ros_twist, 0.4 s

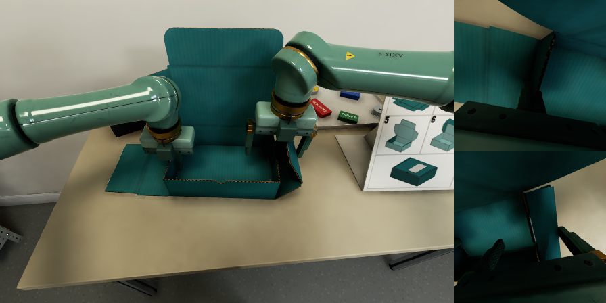R 518 -109 82, 0 3 -100, -3 -100 -3, 110. L 524 130 15, 1 0 -100, -3 -100 0, 3. Base. Head 0 50. Camera 201 -1 455, 64 0 -77, 0 -100 0

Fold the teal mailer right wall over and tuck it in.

right_twist: {linear: {x: -0.002, y: 0.006, z: 0.000}, angular: {x: 0.00, y: 0.00, z: 0.00}}
right_gripper: {position: 0.110}
left_twist: {linear: {x: 0.000, y: 0.000, z: 0.000}, angular: {x: 0.00, y: 0.00, z: 0.00}}
left_gripper: {position: 0.000}
cmd_vel: {linear: {x: 0.000, y: 0.000}, angular: {z: 0.000}}
head: {pan: 0.00, tilt: 0.00}
